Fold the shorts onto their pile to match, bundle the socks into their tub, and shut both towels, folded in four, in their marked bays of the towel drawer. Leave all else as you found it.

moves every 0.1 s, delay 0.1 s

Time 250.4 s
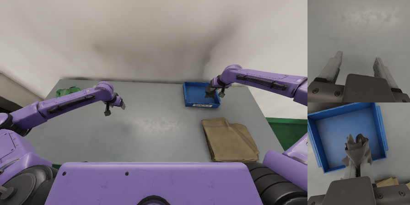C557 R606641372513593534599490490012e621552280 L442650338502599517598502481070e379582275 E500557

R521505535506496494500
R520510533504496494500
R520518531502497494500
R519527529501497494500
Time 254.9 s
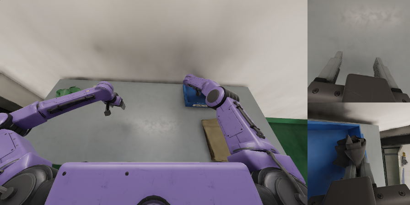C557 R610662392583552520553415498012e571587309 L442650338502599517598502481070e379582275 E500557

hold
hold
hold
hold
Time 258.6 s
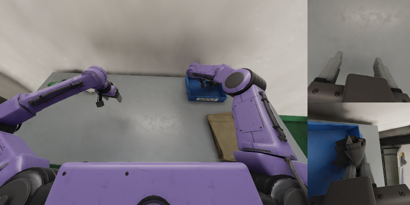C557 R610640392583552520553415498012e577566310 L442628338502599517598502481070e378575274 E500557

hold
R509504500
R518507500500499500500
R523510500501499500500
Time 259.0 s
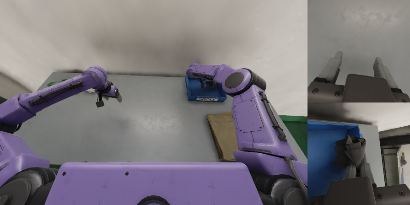C557 R612640392583552520553415498012e578567310 L443628338502599517598502481070e378575274 E500557

R522510500501498501500
R517510500501498501500
R512510500501498501500
R506510500501499501500
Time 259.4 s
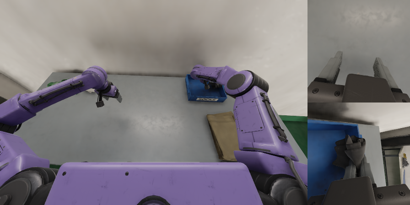C557 R618644392582553522554416499012e581568309 L442628338502599517598502481070e378575274 E500557

R501511500
R494513500500500501500
R489514500500500502500
R485514500
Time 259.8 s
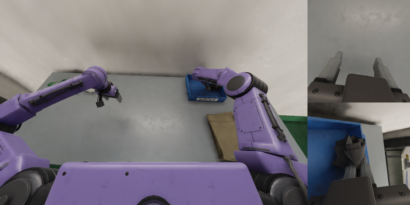C557 R618648392581554522556417498012e580570310 L442628338502599517598502481070e378575274 E500557

R484514500499501502500
R483513500499501502500
R484513500
R485513499500501502500
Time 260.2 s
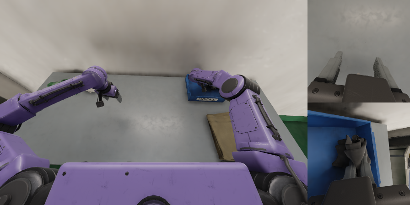C557 R613652392580557521558419498012e577574310 L442628338502599517598502481070e378575274 E500557

R485513500
R484513500499501502500
R485513500
R489509500499500501500
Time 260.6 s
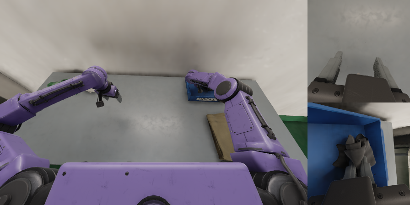C557 R608656392579558520560420498012e574578310 L442628338502599517598502481070e378575274 E500557

hold
hold
R499500499500500500500
hold
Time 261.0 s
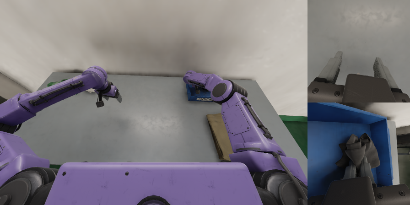C557 R606658392578559520561421498012e573579311 L442628338502599517598502481070e378575274 E500557

hold
hold
R500499500500500500514
R500498500
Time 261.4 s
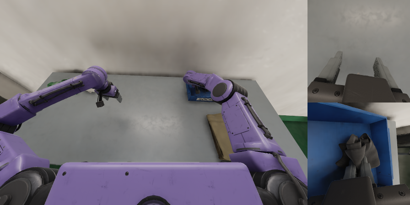C557 R606658392578559520561421498026e573579310 L442628338502599517598502481070e378575274 E500557

R500497500
R499496500500500500508
R498494500500500501500
R497494500500500502503e505493500
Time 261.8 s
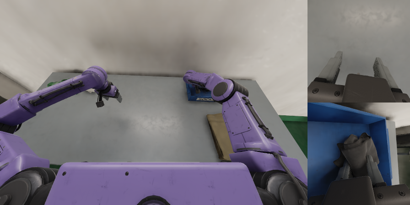C557 R605657392578559520561421498034e573577311 L442628338502599517598502481070e378575274 E500557

R494491500e505491500
R491490499500500503504
R488487498500500503500
R486484498500500504504
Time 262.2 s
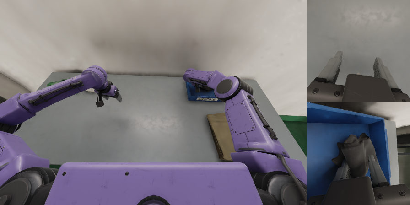C557 R603653392576562520563423498041e575573310 L442628338502599517598502481070e378574274 E500557

R484482497500500505500
R483480497501500506504
R482477495501501511500
R480473492501501515504
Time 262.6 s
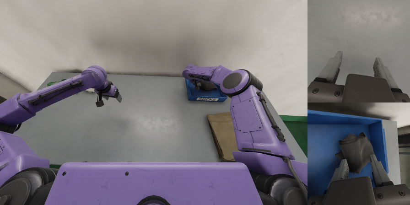C557 R597647391572567521568427498049e577564310 L442628338502599517598502481070e378574274 E500557

R478469488501500519500e529459486
R478467484501500521503
R479470482500502521500
R481474479499504521500
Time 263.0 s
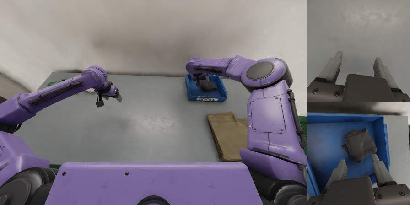C557 R590637386555580521583444496056e586552305 L442628338502599517598502481070e378575274 E500557

R483479476497506520500
R484482474495507520500
R485483472494508520500
R485484470494508520504e528491480
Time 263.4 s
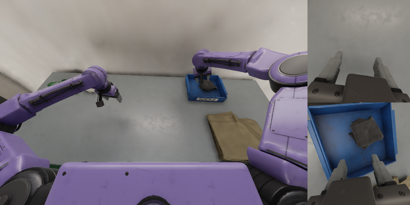C557 R584630378537592515593464492056e595545299 L443628338502599517598502481070e378575274 E500557

R486486468495509520500
R488489467495508519500
R492493476496506514500
R495497486
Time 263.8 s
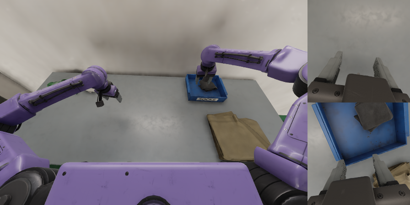C557 R580626368518598507597483485060e604542292 L442628338502599517598502481070e378575274 E500557

hold
hold
hold
hold
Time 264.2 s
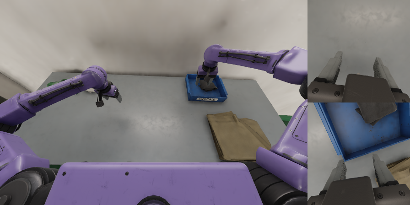C557 R579626367516599506598485484060e605542291 L442628338502599517598502481070e378575274 E500557

hold
hold
R492500493500499501500 L485500510500497500500
R484500486500498502500 L470500521500494500500
R478501480500497503500 L458500529501491500500
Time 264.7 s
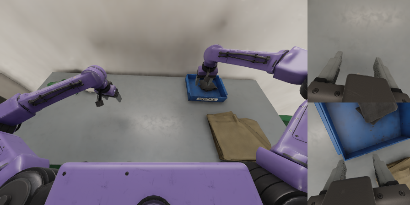C557 R577626365515599506598486485060e605541290 L439628341501599517599502483070e378574273 E500557

R476502478500496503500e507496492 L454501532501490500500
R476502477500496503500e508497492 L454500532501490500500
R477502477500496503500 L454500532501490500500
R477501477500496504500 L454500533501491500500
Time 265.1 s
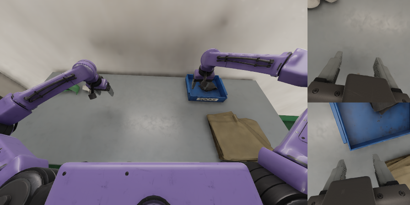C557 R570627358511599507599489489060e607540288 L424628351499598517600502494070e377574272 E500557

R477500478500496504500 L454501533502491500500
R476499477500496503500 L454501533502491500500e504505506
R475499477500497503500 L454501533502490500500
R476500477500497503500 L453501533501490500500
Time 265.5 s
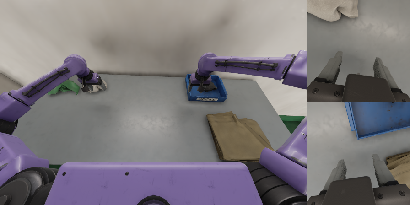C557 R562626350508599508600493494060e608538286 L408629362498598519600501505070e378575274 E500557

R476501478500496503500 L453502533501490500500
R477501478500496503500e502499497 L454502533501490500500
R477501478500496503500 L455502533502490500500
R477501478500496504500 L454502533502490501500
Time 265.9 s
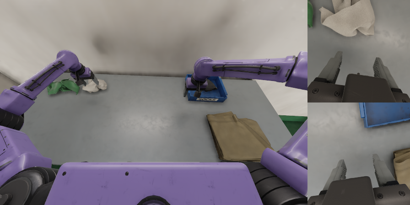C557 R554627343504600508600496498060e609537284 L393629373497598519599500516070e382576279 E500557

R478501480 L456501531502491501500
R484501486500497503500 L468501522501494501500
hold
R497500497499499501500
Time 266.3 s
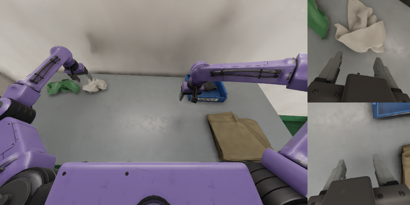C557 R548627337501600509600499501060e609536284 L381630380495598519597500524070e387576286 E500557

hold
hold
hold
L499500500 B500500499
R501500500 L499500500500499500500 B500500498
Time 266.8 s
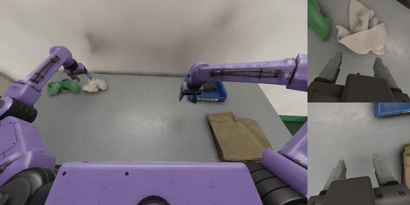C557 R548627337500600508600500502060e608536284 L381630381494598519597501524070e387575286 E500557

R503500499500501500500 L498500498 B500500496
R504500499 L497500497 B500500494
R504500498 L496499496500499500500 B500500492
R504500498500501500500 L494499495 B500500490
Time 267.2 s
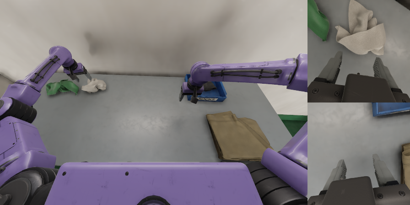C557 R549627337500600508600500501060e609536283 L380630380494598519597501525070e387575286 E500557

R504500498 L491500493500498500500 B500500489
R505500498500501500500 L488500491500498500500e493503491 B500500487
R504500498500501500500 L486500489500497500500 B500500485
R504500498 L484500487500497500500 B500500484
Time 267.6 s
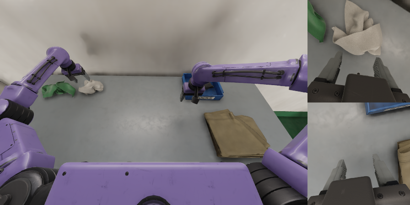C557 R550627336500600508600500500060e611537282 L377630378494598519596501527070e385576283 E500557

R504500498500501500500 L482500485500497500500 B500500483
R504500498 L479500482500496500500 B500500481
R504499498500501500500 L478500481500496500500 B500500479
R504499498500501500500 L477500479500495500500 B500500478
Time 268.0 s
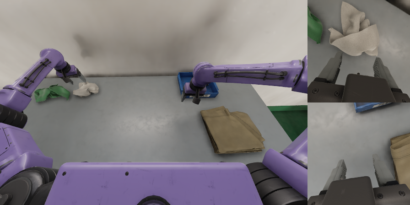C557 R551627336500600508600500499060e612537280 L371630373493598519595501531070e381575278 E500557

L476500477500495500500 B500500478
R503500499500501500500 L473500475500495500500 B500500477
L472500473500495500500 B500500476
R502500499 L471500472500495500500 B500500476
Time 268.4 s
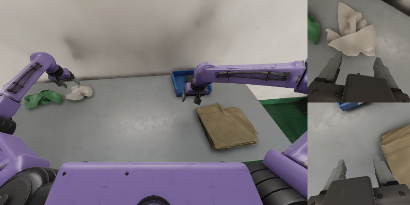C557 R552627335500600508600500498060e612537280 L363630365492598519593501536070e377575271 E500557

L471500470500494500500 B500500476
R502500499 L471500469499494500500 B500500475
R501500499500501500500 L472500468499494500500 B500500474
R501500499 L472499468500494500500 B500500475
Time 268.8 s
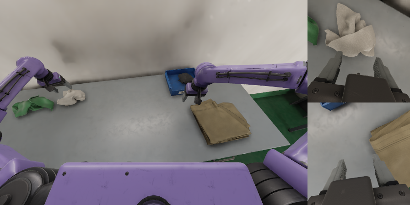C557 R553627335501600508600500498060e613537279 L353630355491598518591501542070e373574263 E500557

L472499467500493500500 B500500475
R500500500 L472499466500493499500 B500500476
L473500465500494499500 B500500476
R499500501 L473500465500494500500 B500500477
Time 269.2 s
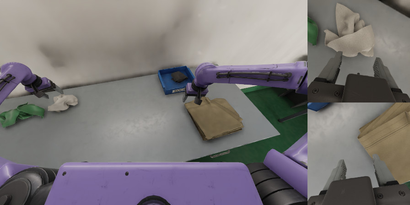C557 R553627335500600508600500497060e613536279 L344629344489598518587501549070e370573253 E500557

L475500466500494500500 B500500477
R498500500500499500500 L476500466499494500500 B500500478
R498500500 L477500467499494500500 B500500480
R498500501 L479500467500494500500 B500500481
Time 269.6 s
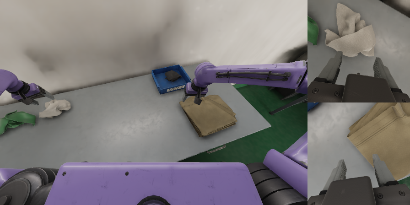C557 R553627335500600508600500497060e612536280 L336630333488598517584501555070e369573244 E500557

R497500501 L480500468500495500500 B500500482
R497500501500499500500 L482500470500495500500 B500500483
R497500501 L483500472500496500500e500496480 B500500485
R497500502e499502503 L485500474500496500500e501494482 B500500487
